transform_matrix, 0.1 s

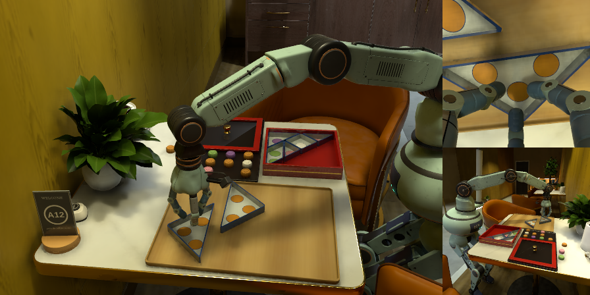R 535 398 814, 1 0 -100, 50 87 0, 28, tips 0 -22 147, 19 11 147, -19 11 147. Base. Camera 184 1243 1538, 26 -82 -50, -96 -29 -2
matrix: -0.869 0.496 0.005 0.535 0.496 0.869 0.000 0.398 -0.004 0.003 -1.000 0.814; gripper: 0.028; thumb: 0.000 -0.022 0.147; index: 0.019 0.011 0.147; middle: -0.019 0.011 0.147
base: 0.000 0.000 0.000

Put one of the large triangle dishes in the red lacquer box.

matrix: -0.869 0.495 0.005 0.535 0.495 0.869 0.000 0.398 -0.004 0.002 -1.000 0.814; thumb: 0.000 -0.022 0.146; index: 0.020 0.011 0.147; middle: -0.020 0.011 0.147
base: 0.001 0.001 0.000
